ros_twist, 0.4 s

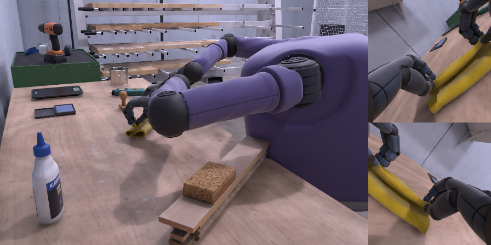R 594 30 42, 32 14 -94, 90 25 35, 1, tips 17 34 103, 26 51 105, 7 51 105. L 568 180 43, 35 -3 -94, -94 -6 -35, 0, tips 18 -36 104, 26 -51 106, 7 -52 106. Camera 45 1075 389, 35 -88 -32, -93 -37 0

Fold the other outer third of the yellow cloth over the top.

right_twist: {linear: {x: -0.022, y: -0.002, z: -0.011}, angular: {x: 0.03, y: -0.05, z: 0.01}}
right_gripper: {position: 0.000}
right_thumb: {thumb_x: 0.000, thumb_y: 0.000, thumb_z: 0.000}
right_index: {index_x: 0.000, index_y: 0.000, index_z: 0.000}
right_middle: {middle_x: 0.000, middle_y: 0.000, middle_z: 0.000}
left_twist: {linear: {x: -0.019, y: -0.003, z: -0.010}, angular: {x: 0.00, y: -0.08, z: 0.00}}
left_gripper: {position: 0.000}
left_thumb: {thumb_x: 0.000, thumb_y: 0.000, thumb_z: 0.000}
left_index: {index_x: 0.000, index_y: 0.000, index_z: 0.000}
left_middle: {middle_x: 0.000, middle_y: 0.002, middle_z: -0.001}
